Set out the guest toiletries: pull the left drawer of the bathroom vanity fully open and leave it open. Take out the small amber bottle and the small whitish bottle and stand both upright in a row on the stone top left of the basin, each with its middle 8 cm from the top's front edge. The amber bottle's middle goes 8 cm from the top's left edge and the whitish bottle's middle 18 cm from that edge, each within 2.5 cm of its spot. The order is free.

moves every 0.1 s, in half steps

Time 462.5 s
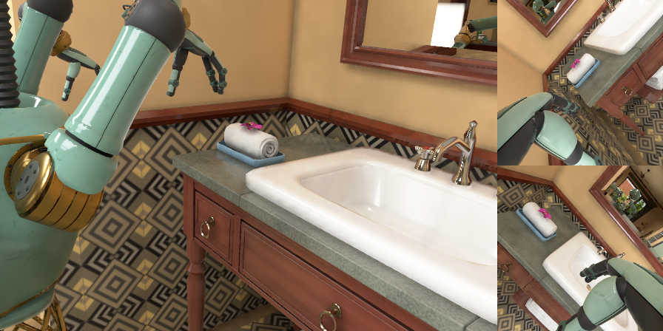C519 R478539460500600500580500560081t513490603i518589604m503590605e473509392 L409555512500600500420500440080t513510603i518411604m503411605e416504454

R499500496 L499500496t500499500i500501500m500501500
L510512497504504499500t500491501i500509501m500509500
L523532494512512498500t500489501i500513501m500512500
L540550494518520497500t500486501i500513501m500512500
L550562494522524497500t500488500i500512500m500512500
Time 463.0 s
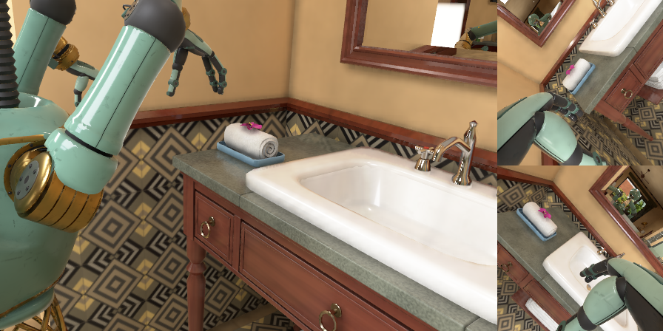C519 R478539460500600500580500560081t513490603i518589604m503590605e473509392 L416563512502600510414507450060t513497605i518425606m504423605e417505453

L553568492524526496500t500488500i500511500m500512500
L553572492524528496500t500488500i500510500m500512500
L553572492524528496500t500488500i500511500m500512500
L553572492526528496500t500490500i500505500m500505500
L549564492526528496500t500497500i500506500m500505500e531532542
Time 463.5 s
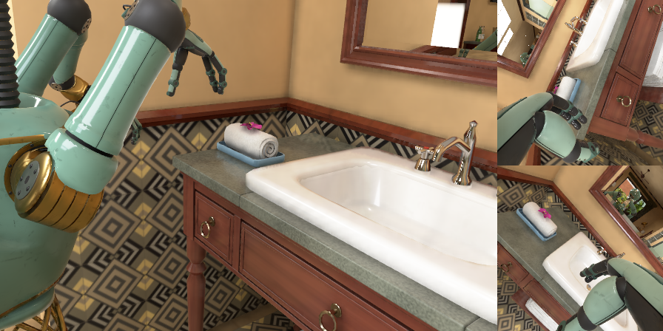C519 R478539460500600500580500560081t513490603i518589604m503590605e473509392 L431583511510595531404518476029t513481605i518439606m504439605e422509459

L541554492526528496500i500502500m500501500
L535546493525528494500t500494498i500507498m500504499
L531542491523528494500t500499500i500502500m500501500
L529540492524528496500t501491498i500506499m500503499
L529540492526528496500t501486496i500509497m500505498
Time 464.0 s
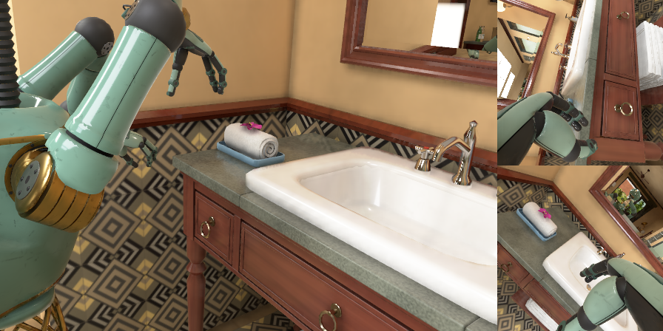C519 R478539460500600500580500560081t513490603i518589604m503590605e473509392 L441596510524585547403523507018t513475604i518446605m504442605e428518470

L529542492526526496500t500501500i500498500m500501500
L529542494524528496500i500494501m500499501
L529542494524528496500
L529542492524528496500
L527542492524528496500
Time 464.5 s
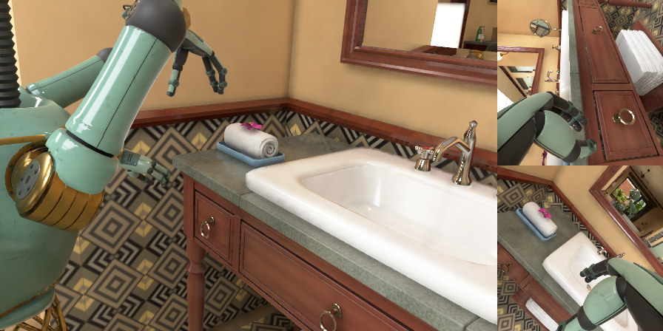C519 R478539460500600500580500560081t513490603i518589604m503590605e473509392 L450608509541571557410521537023t513478604i518443605m504443605e434533478

L527542492526526496500
L529542494526526496500
L529542494524528496500
L531544491524528496500
L535550491524526496500
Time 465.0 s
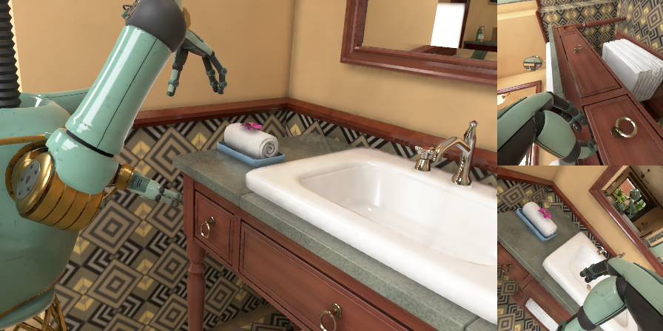C519 R478539460500600500580500560081t513490603i518589604m503590605e473509392 L458618508557557559422514561023t513478604i518443605m504443605e437549481

L539558492524526498500
L543562491524526498500
L541556492522524497500
L531544491518518497500
L517528493510510500500
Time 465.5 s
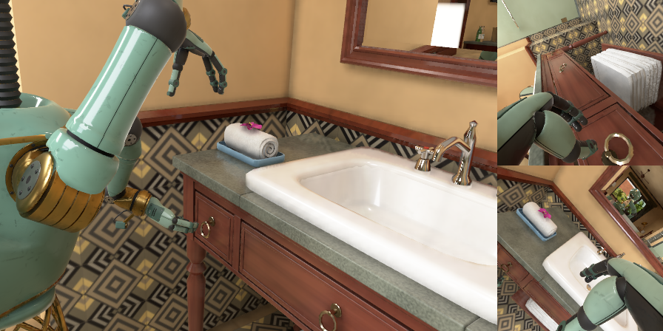C519 R478539460500600500580500560081t513490603i518589604m503590605e473509392 L470634506572542555439501579023t513478604i518443605m504443605e438565480

L505510495504504501500
hold
L500498498
hold
L511508506
L529522520
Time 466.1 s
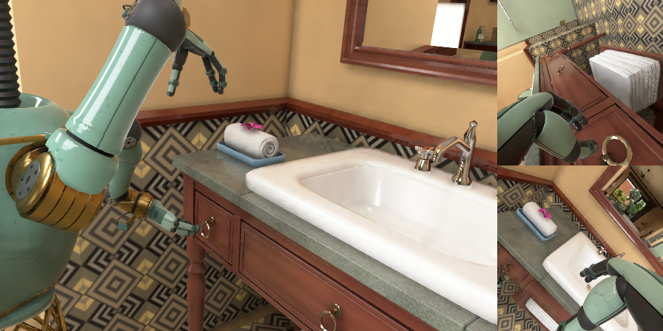C519 R478539460500600500580500560081t513490603i518589604m503590605e473509392 L471635506572542555440500580023t513478604i518443605m504443605e438567479

L536528527
L532524523m500501500
L529518520t500496500i500504500m500505500
L527516518
L516510512i500504500m500505500
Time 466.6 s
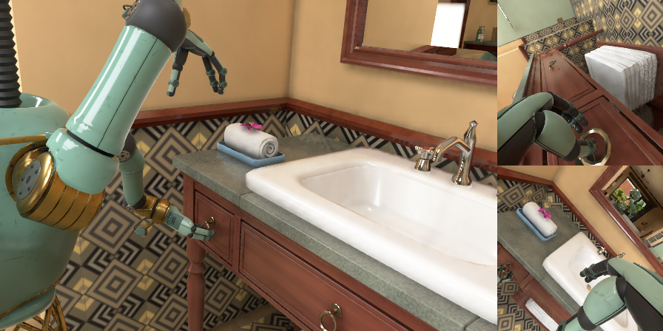C519 R478539460500600500580500560081t513490603i518589604m503590605e473509392 L481642514573542554440500580018t513476604i518445605m504446605e434575481

Lt500497500i500504500m500505500
L500498498i500504500m500505500
Lt500497500i500504500m500505500
Lt500497500i500505500m500505500
Lt500497500i500505500m500505500
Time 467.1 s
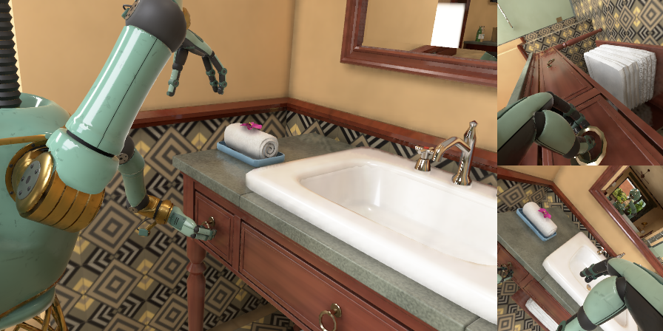C519 R478539460500600500580500560081t513490603i518589604m503590605e473509392 L482643514572542554440500580007t513472604i518451605m504453605e433576481

Lt500497501i500505500m500505500
L499498494t500497501i500505500
Lt500496500i500500499
Lt500494500
Lt500493498i499506498m500502499
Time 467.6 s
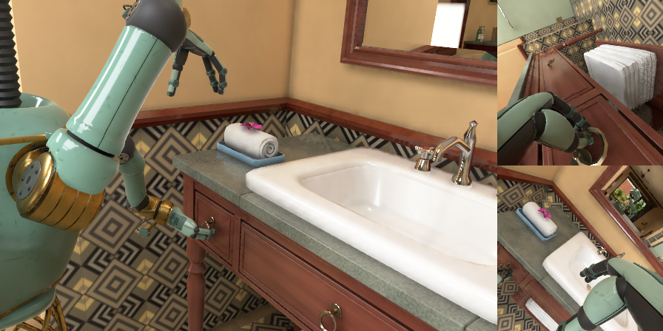C519 R478539460500600500580500560081t513490603i518589604m503590605e473509392 L482643514572542555440500580000t513468605i518454605m504458606e434576481

Lt501484494i499513496m500506497
L495498495t502480490i499517493m501508495
L481496485t503480490i499517492
L465496471t503478489i499518491m500507496
L447496456t503478488i500519490
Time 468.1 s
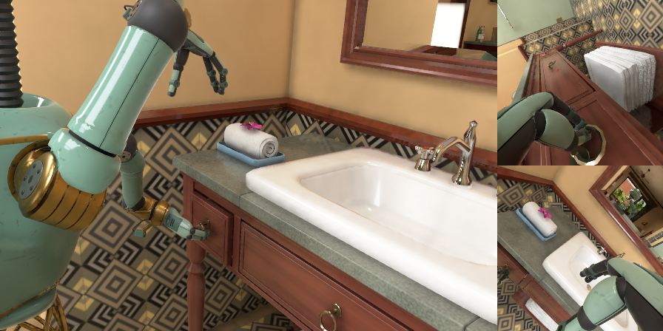C519 R479539460500600500580500560081t513490603i518589604m503590605e473508392 L478643512572542555440500580000t513463603i516457605m504462603e435574480

L431496446t501485493i500514494m500503498
L422498437t501489495i500512495m501500500
L417498434t500494497i499509496m501499500
L415498434t500491496i497510495
L415500436t500487495i495511495m500501500e483522509
